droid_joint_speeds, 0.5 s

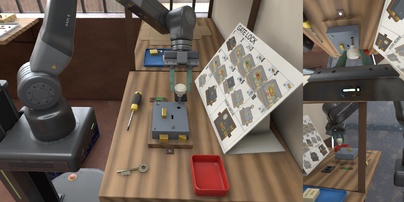R joints -29 34 95 -31 72 134, 501 54 132, 0 -56 -83, 100 0 0, 41. Torso joints 454. Camera 436 -558 537, -4 80 -60, 100 4 -1

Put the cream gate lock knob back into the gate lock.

[0.00, 0.03, 0.03, -0.06, 0.00, 0.05, 0.99, 0.000]
